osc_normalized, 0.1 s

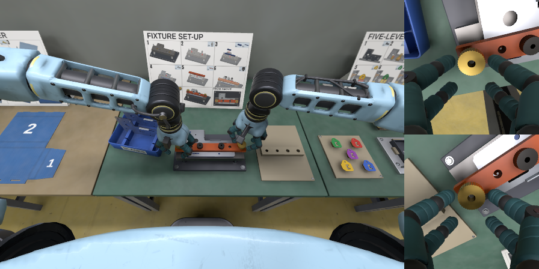R 395 -141 108, -1 0 -100, 55 84 0, 36, tips 18 -26 131, 19 26 132, -19 25 131, -19 -25 131. L 362 80 108, 0 0 -100, -25 -97 0, 35, tips 19 25 131, 19 -26 131, -19 -25 131, -19 25 131. Base. Head 0 58. Camera 122 0 582, 53 0 -85, 0 -100 0

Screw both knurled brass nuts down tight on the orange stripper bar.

[-0.001, 0.025, 0.002, 0.002, 0.000, 0.351, 0.36, 0.000, 0.000, 0.000, 0.000, 0.000, 0.000, 0.000, 0.000, 0.000, 0.000, 0.000, 0.000, 0.008, -0.025, -0.002, 0.004, 0.000, 0.348, 0.37, 0.000, 0.000, 0.000, 0.000, 0.000, 0.000, 0.000, 0.000, 0.000, 0.000, 0.000, 0.000, 0.000, 0.000, 0.000, 0.000, 0.000]
